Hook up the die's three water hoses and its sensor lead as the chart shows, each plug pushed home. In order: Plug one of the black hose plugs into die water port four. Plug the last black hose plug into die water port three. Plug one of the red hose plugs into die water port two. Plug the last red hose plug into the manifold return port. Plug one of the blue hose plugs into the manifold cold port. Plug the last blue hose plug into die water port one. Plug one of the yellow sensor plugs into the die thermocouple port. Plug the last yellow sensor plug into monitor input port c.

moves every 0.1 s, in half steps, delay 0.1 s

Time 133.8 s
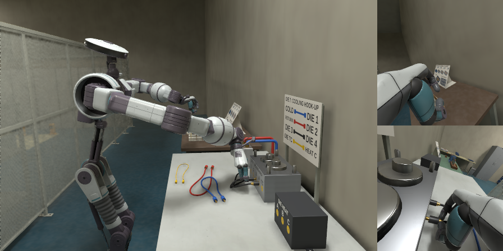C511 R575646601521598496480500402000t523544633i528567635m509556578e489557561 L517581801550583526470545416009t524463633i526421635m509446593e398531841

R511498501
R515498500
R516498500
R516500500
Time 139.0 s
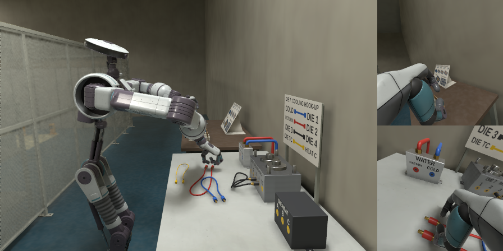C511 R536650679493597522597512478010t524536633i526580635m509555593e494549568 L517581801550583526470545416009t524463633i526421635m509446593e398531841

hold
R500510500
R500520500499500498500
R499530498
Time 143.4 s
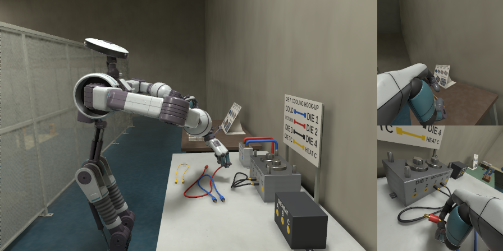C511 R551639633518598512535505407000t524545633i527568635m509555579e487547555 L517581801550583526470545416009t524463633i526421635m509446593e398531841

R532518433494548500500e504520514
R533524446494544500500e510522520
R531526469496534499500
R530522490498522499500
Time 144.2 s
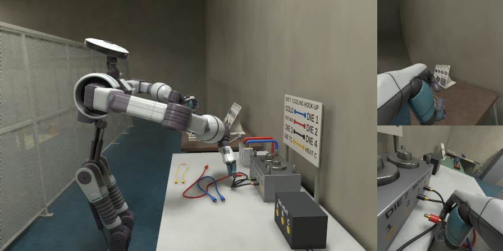C511 R562646617520598498490500400000t524545633i527568635m509555579e490554562 L517581801550583526470545416009t524463633i526421635m509446593e398531841

hold
hold
hold
hold
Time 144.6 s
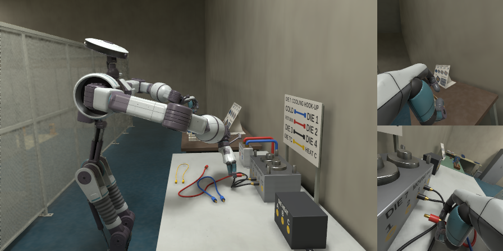C511 R562646617520598498490500400000t524545633i527568635m509555579e490555562 L517581801550583526470545416009t524463633i526421635m509446593e398531841

R518500499
R537498498499498498500
R547498498
R543500499e513494524
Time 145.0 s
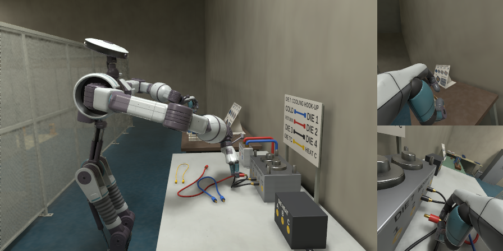C511 R567646616521598498491500400000t524545633i527568635m509555579e490555563 L517580801550583526470545416009t524463633i526421635m509446593e398531841

R527500501
R511498501
hold
hold
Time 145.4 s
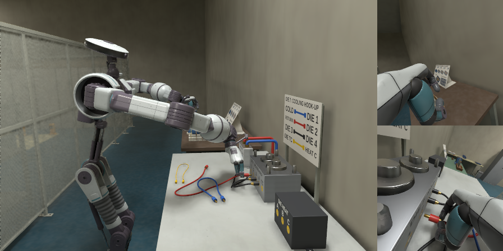C511 R571646616521598498491500400000t524545633i527568635m509555579e492554567 L517581802550583526470545416009t524463633i526421635m509446593e398531841

hold
R504500501
R508500500
R511500501
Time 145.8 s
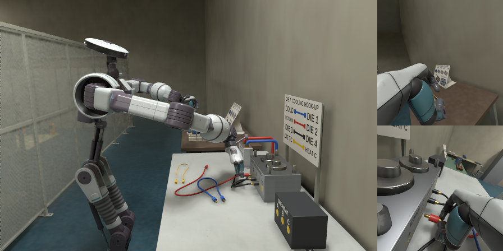C511 R572646616521598498491500400000t524545633i527568635m509555579e492554567 L517581801550583526470545416009t524463633i526421635m509446593e398531841

R510500499
R510500499
R510500499
hold
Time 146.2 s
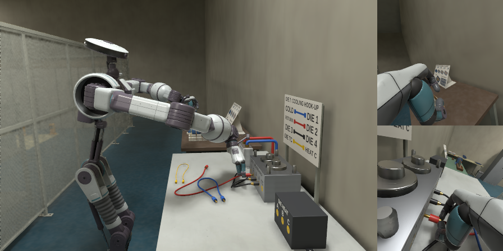C511 R574646616521598498491500400000t524545633i527568635m509555579e493554568 L517581801550583526470545416009t524463633i526421635m509446593e398531841

hold
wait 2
R504498499
R508498500
R513500501
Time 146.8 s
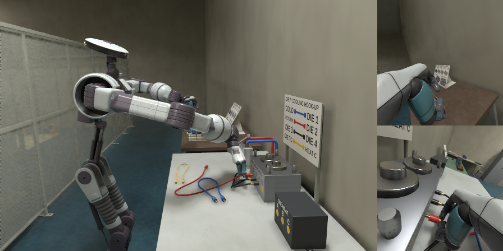C511 R575646616521598498491500400000t524545633i527568635m509555579e493554568 L517581801550583526470545416009t524463633i526421635m509446593e398531841

R513500501
R515498500
R516500500
R516500500
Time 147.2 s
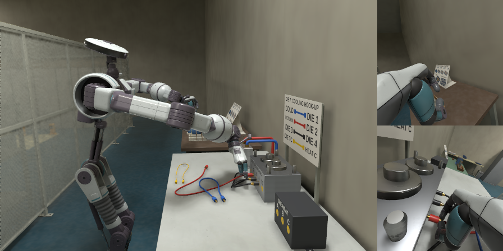C511 R577646616521598498491500400000t524545633i527569635m509555579e493555570 L517580801550583526470545416009t524463633i526421635m509446593e398531841

R519498501
R521498503
R523498502
R521500503
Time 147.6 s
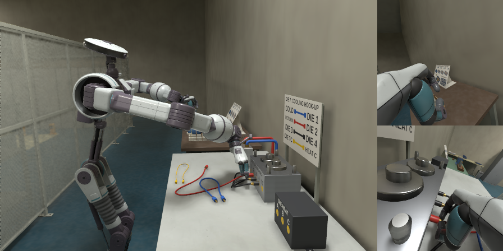C511 R578646616521598498491500400000t524546633i527569635m509555579e494555571 L516580801550582526470545416009t524463633i526421635m509446593e398531841

R519498501
hold
hold
R513500501
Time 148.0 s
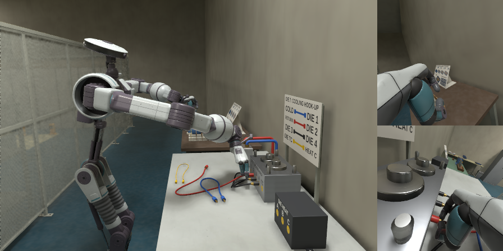C511 R578646616521598498491500400000t524546633i527569635m509555579e494555571 L516580801550582526470545416009t524463633i526421635m509446593e398531841

R504500501
R500500500
R498500501
hold
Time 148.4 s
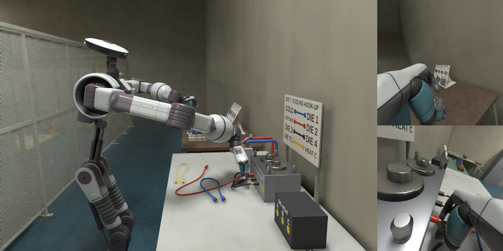C511 R578646616521598498491500400000t524546633i527569635m509555579e494555570 L517581801550583526470545416009t524463633i526421635m509446593e398531841

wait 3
Rt504522487i505479486
R501500502t502511493i502490493m500499505
Rt501497499i500505498m500500507
Rt501492501i499510500m500498510
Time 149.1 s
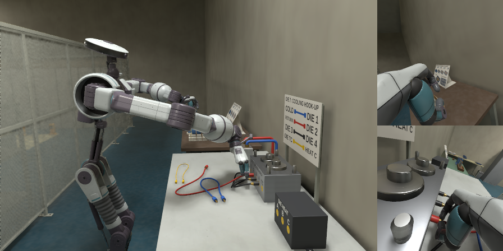C511 R578646616521598498491500400000t524545633i527569635m509555582e493555570 L517581801550583526470545416009t524463633i526421635m509446593e398531841

Rt500492501i498511501m500499509
Rt500492501m500500507
Rt500498500i500502500
Ri500499500
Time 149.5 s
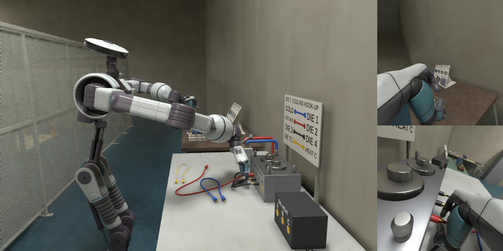C511 R578646616521598498491500400009t524537633i526580635m509554592e493555570 L517581801550583526470545416009t524463633i526421635m509446593e398531841

R491486498e500486492
R475462498e496472476
R452442513499492498500e490462461
R425438539497476497500e485462459
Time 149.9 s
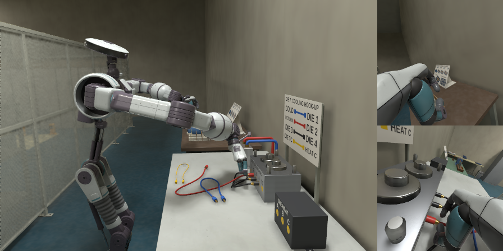C511 R575641617522598498491500400009t524537633i526579635m509554593e493553568 L517581801550583526470545416009t524463633i526421635m509446593e398531841

R416450566494460493500t500499500i500501500e487466468
R421468583493448489500e495474483
R428490594494442487500e501484496
R433500599497440488500e502490501
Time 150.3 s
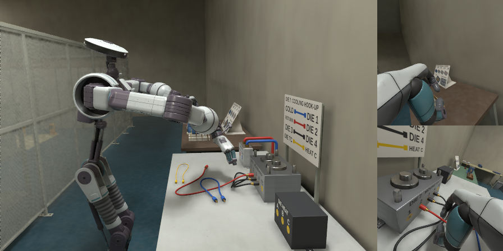C511 R559632630528596502521496402010t524537633i526580635m509554593e491545562 L517581801550583526470545416009t524463633i526421635m509446593e398531841

R438500600500440492500e504488507
R433506599499440498500e505492511
R431514599501440504500e507494512
R434514601500440508500e509492518
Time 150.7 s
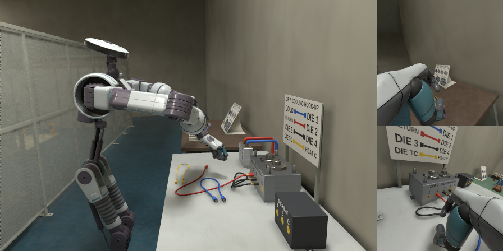C511 R546633651530595512559492420010t524536633i526580635m509554593e492543563 L517581801550583526470545416009t524463633i526421635m509446593e398531841

R436522600499440513500e513492524
R440524599497440513500e514492529
R445534589495442514500e515498531
R452546575495446512500e512506528
